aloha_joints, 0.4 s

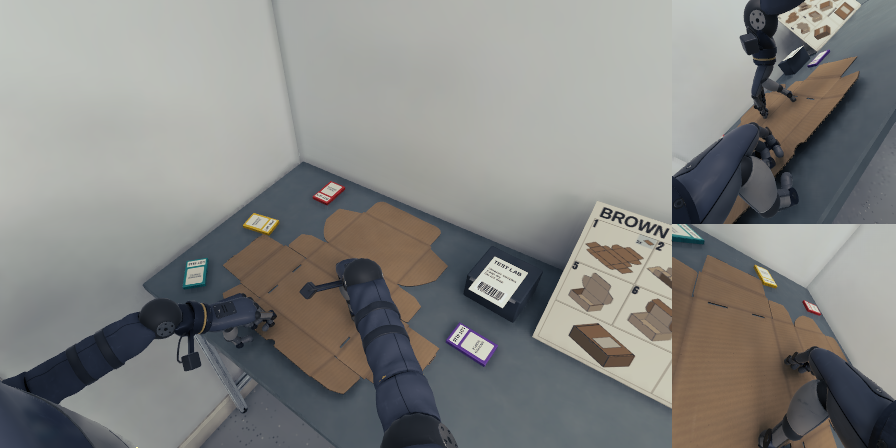R joints 40 6 -52 63 32 -48 1, 606 28 865, 3 1 -100, 77 63 3, 96, tips 16 -10 122, 21 106 124, 4 106 125, -13 107 122, -28 104 102. L joints -11 29 -18 112 33 -40 -13, 430 157 869, 20 -14 -97, -81 54 -25, 13, tips 17 -27 106, 17 -67 108, 7 -44 74, -10 -40 66, -22 -39 59. Torso joints 836. Base. Camera 112 -276 1655, 61 39 -69, 47 -88 -9
[-0.189, 0.504, -0.314, 1.947, 0.581, -0.706, -0.225, 0.13, 0.017, -0.027, 0.106, 0.017, -0.067, 0.108, 0.007, -0.044, 0.074, -0.010, -0.040, 0.066, -0.022, -0.039, 0.059, 0.691, 0.100, -0.901, 1.091, 0.559, -0.844, 0.023, 1.00, 0.016, -0.010, 0.122, 0.021, 0.106, 0.124, 0.004, 0.106, 0.125, -0.013, 0.107, 0.122, -0.028, 0.104, 0.102, 0.836, 0.000, 0.000, 0.000]

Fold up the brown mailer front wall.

[-0.206, 0.532, -0.338, 1.882, 0.666, -0.512, -0.299, 0.14, 0.017, -0.028, 0.106, 0.017, -0.067, 0.108, 0.007, -0.044, 0.075, -0.010, -0.040, 0.065, -0.021, -0.040, 0.059, 0.685, 0.088, -0.908, 1.037, 0.572, -0.823, 0.004, 1.00, 0.018, -0.008, 0.122, 0.021, 0.106, 0.124, 0.005, 0.102, 0.127, -0.013, 0.107, 0.122, -0.028, 0.104, 0.102, 0.835, 0.000, 0.000, -0.001]
